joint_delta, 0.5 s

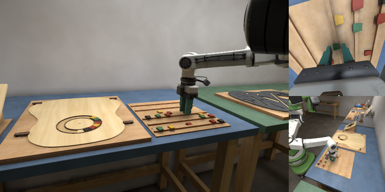R joints 71 84 -102 110 80 -81 -44, 798 -203 15, 0 0 -100, -100 10 0, 34. Torso joints 421. Base. Camera 167 315 295, 87 -42 -27, -43 -90 4

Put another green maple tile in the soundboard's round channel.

R501501500501500500500479 B500500500
